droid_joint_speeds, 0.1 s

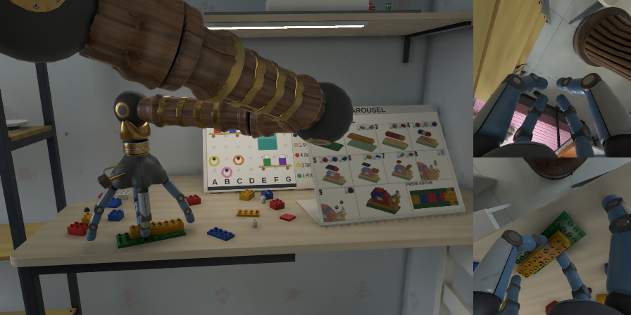R joints 49 72 -102 129 69 -93 49, 489 -130 32, 0 0 -100, 84 54 0, 31, tips 0 -25 178, 117 0 176, 0 25 178, -116 0 177. L joints 95 91 -70 140 -74 102 -44, 387 428 295, 0 0 -100, 0 -100 0, 30, tips 0 25 178, 25 0 178, 0 -25 178, -25 0 178. Torso joints 380. Camera -227 -487 374, 96 17 -23, 17 -99 -2

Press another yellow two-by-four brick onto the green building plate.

[-0.01, 0.05, 0.12, 0.04, 0.11, -0.07, 0.02, 0.79, 0.000, -0.022, 0.006, 0.087, 0.000, -0.046, 0.000, 0.021, 0.004, -0.087, 0.000, -0.046, 0.00, 0.00, 0.00, 0.00, 0.00, 0.00, 0.00, 0.85, 0.000, 0.000, 0.000, 0.000, 0.000, 0.000, 0.000, 0.000, 0.000, 0.000, 0.000, 0.000, 0.000]
